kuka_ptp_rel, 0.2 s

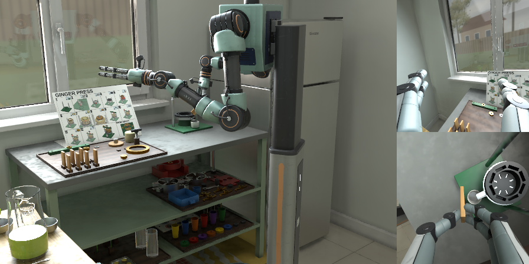R joints 8 46 86 54 -88 49, 480 -471 159, 14 14 -98, 62 -78 -3, 2, tips 0 -10 145, 12 10 146, -12 9 147. L joints -14 8 132 -3 -23 91, 548 249 419, 100 -2 8, -1 -98 -18, 126, tips 0 75 145, 12 -74 147, -12 -74 147. Torso joints 897. Base. Camera -489 1775 650, 39 -89 -26, -92 -40 -1

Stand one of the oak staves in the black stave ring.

R: PTP_REL {A1 -0.18, A2 0.19, A3 0.10, A4 0.22, A5 0.15, A6 0.04}
R: GRIP(0.0)
L: PTP_REL {A1 -0.12, A2 -0.17, A3 0.17, A4 0.09, A5 -0.01, A6 -0.27}
